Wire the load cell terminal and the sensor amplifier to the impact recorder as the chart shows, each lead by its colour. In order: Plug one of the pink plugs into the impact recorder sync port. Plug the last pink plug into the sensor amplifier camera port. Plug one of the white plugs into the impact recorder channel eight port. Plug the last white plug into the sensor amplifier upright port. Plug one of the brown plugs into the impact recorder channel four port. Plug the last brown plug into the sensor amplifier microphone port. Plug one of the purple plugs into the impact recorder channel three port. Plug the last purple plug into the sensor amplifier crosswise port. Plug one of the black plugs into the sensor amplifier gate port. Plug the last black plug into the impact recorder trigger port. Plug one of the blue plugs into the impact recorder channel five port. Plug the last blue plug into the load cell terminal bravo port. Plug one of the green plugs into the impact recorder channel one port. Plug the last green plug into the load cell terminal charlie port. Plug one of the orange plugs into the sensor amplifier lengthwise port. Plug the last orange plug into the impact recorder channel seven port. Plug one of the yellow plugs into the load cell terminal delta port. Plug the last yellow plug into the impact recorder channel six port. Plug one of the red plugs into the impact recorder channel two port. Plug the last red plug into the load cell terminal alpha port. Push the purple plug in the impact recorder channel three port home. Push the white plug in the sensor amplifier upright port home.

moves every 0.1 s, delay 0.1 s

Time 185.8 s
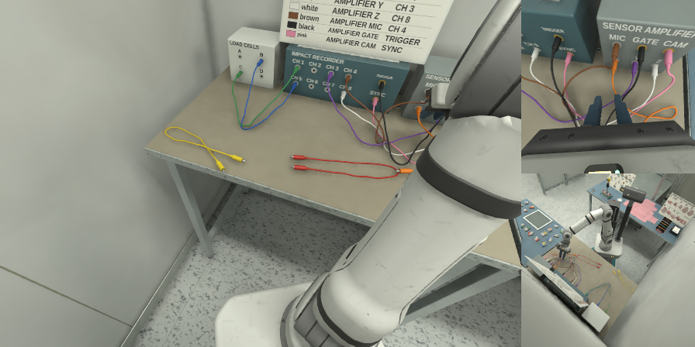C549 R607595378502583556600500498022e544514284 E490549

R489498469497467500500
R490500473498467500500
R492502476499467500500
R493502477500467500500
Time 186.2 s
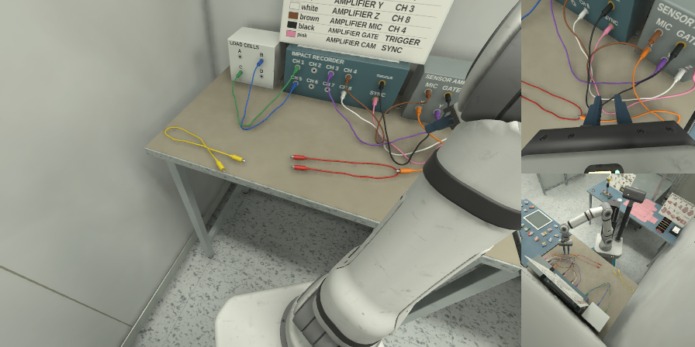C549 R602594365476585547589500545022e547515284 E490549

R494502478500467501500
R495502480501467502500
R497501483501468503500
R497499486502470504500
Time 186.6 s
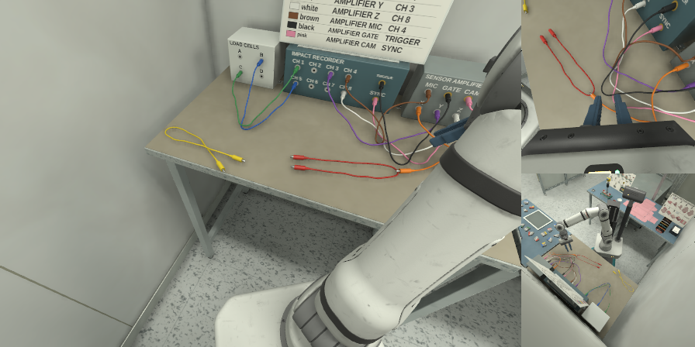C549 R600595356455583531557500582022e555517288 E490549

R497498489502472505500
R494500493501478505500
R490504498500486503500
R490505500500493502500
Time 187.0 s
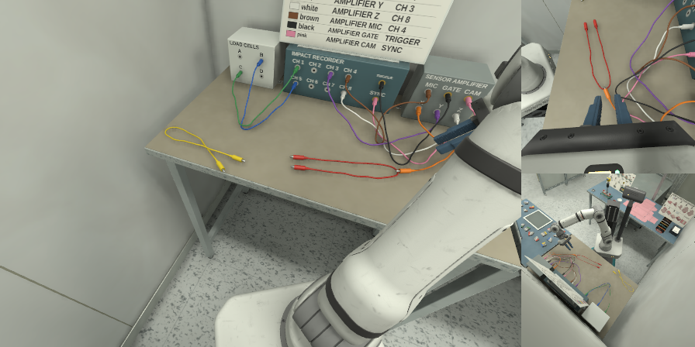C549 R598595352441579514523500597022e560519293 E490549

R495502500
hold
hold
R500503501500496500500
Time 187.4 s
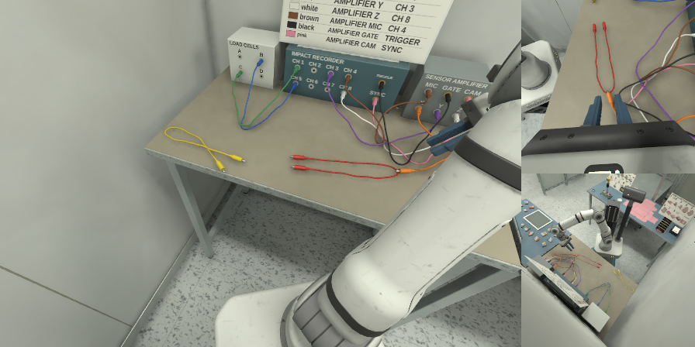C549 R596595352439579512519500598022e560519293 E490549

R499508501500491500500
R498518502500486500500
R498525502500484500500
R498525502500489499500
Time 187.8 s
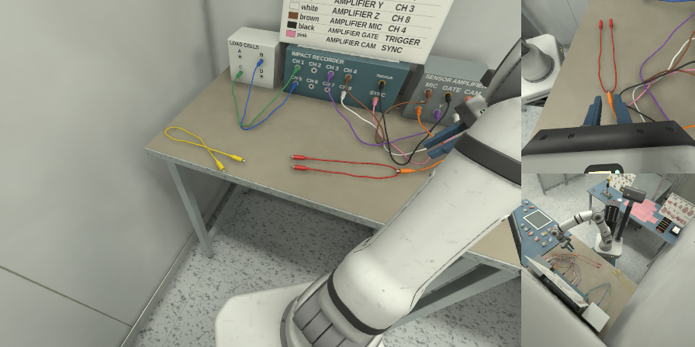C549 R595601353438579502503500600022e564522299 E490549

R497519501
R498509499500499500500
R500503500
hold
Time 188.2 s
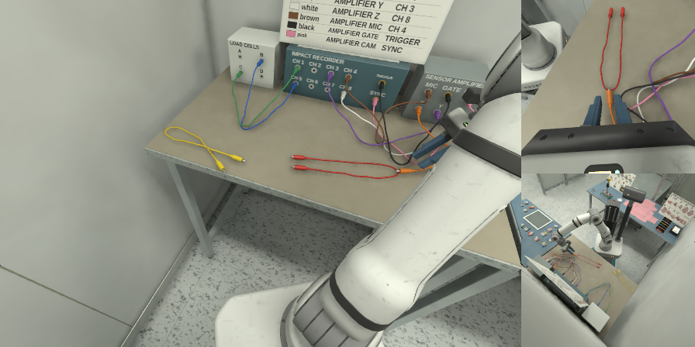C549 R594608353438579497496500600022e565523300 E490549

hold
R497506500500500500497
R495514500500500500497
R494517500
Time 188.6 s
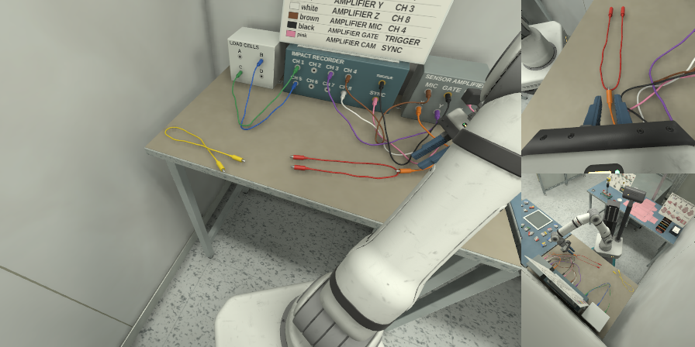C549 R594610353438579498496500600020e565523301 E490549

R495517500
R497513500
R499509500
R500505500
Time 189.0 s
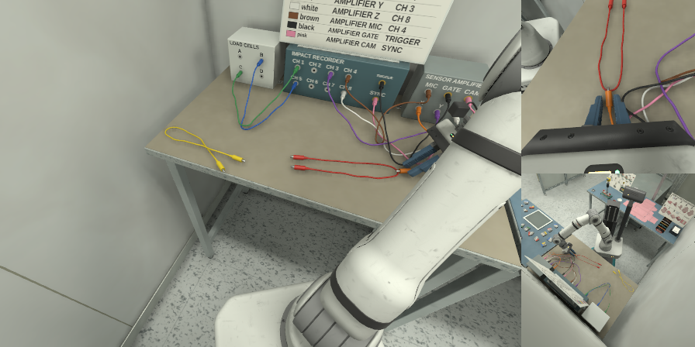C549 R592616353438579497496500600019e566524302 E490549

hold
R500502500500500500481
hold
hold
hold
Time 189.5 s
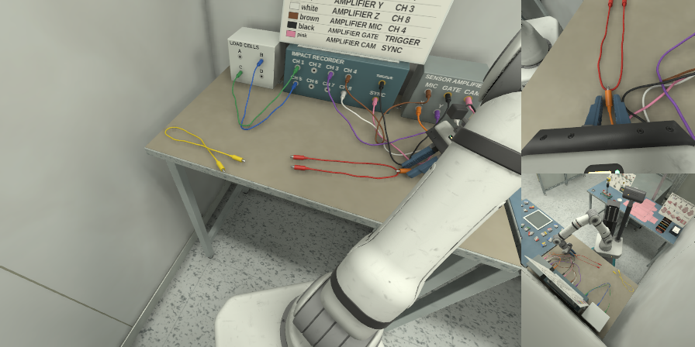C549 R592616353438578497496500600012e566524302 E490549

hold
hold
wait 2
R502492501
R503481502500501499500
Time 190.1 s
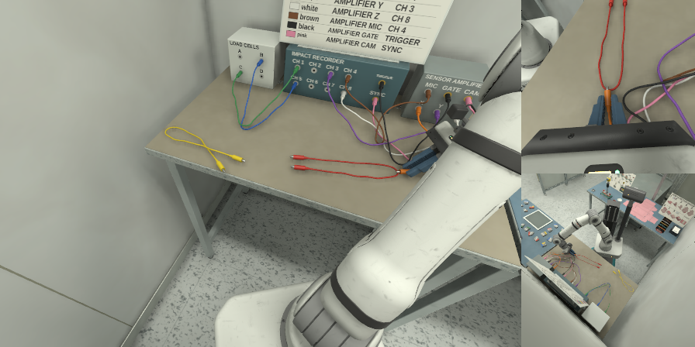C549 R592616353438579497496500600011e566524302 E490549

R502466505500505499500
R497456510500510498500
R487455520500519497500
R476461530500528496500
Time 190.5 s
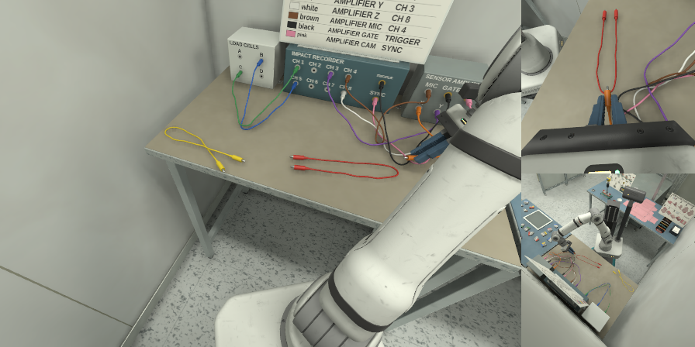C549 R592601356441580504508500600011e558520296 E490549

R473469533499532496500
R473475532499533497500
R475482531499533498500
R476487529499533498500
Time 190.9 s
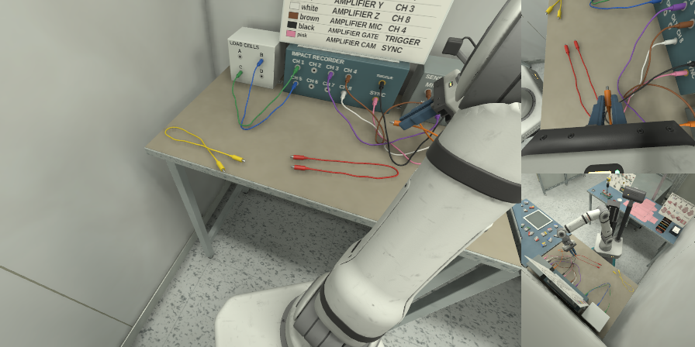C549 R580588370454584528553501585011e544515287 E490549

R478492528500534499500
R478496527501534500500
R479500527501533500500
R480504527501532500500
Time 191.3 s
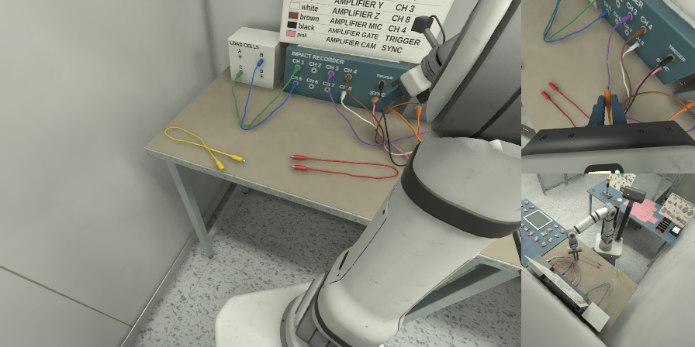C549 R571585383474585546588500548011e535513280 E490549

R483506522501526501500
R486508517501520501500
R488509515501517500500
R488510515501517500500
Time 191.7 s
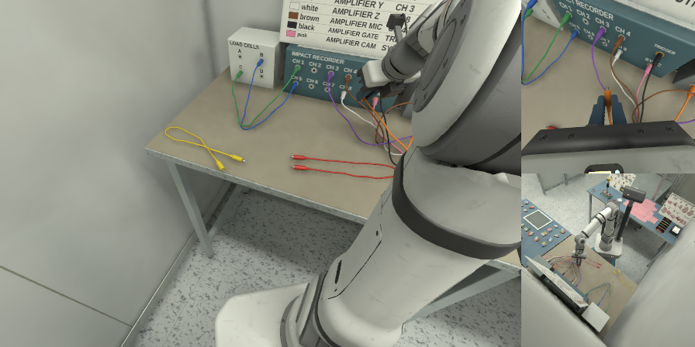C549 R564588392492584553599500513011e533513278 E490549

R487512515502516500500
R487517516502516500500
R486519516502516500500
R486518517502516500500
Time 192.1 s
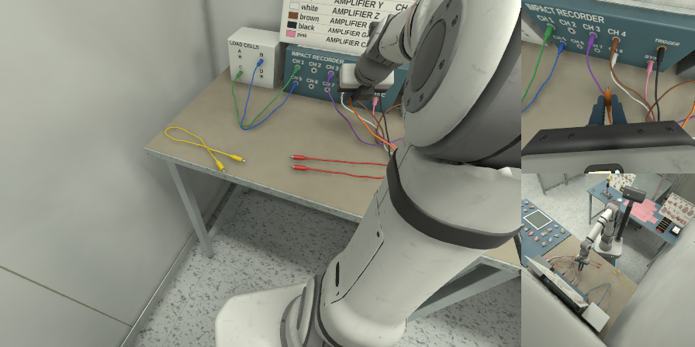C549 R558594399506583556599500489011e533513282 E490549

R489517517502514500500
R492516518503511500500
R493516519502510500500
R494515520502510500500
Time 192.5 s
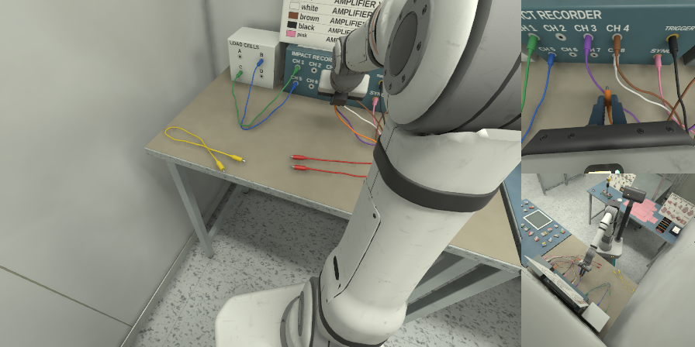C549 R554602406518581556595500470011e533515292 E490549

R500513525502507500500
R506509529501504500500
R505507528
R499505524
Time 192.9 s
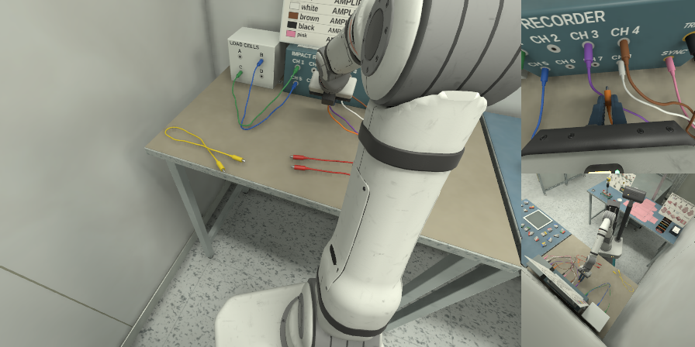C549 R554607418523580555592500462011e533518304 E490549

R491502516
R487500509
R491500503
hold
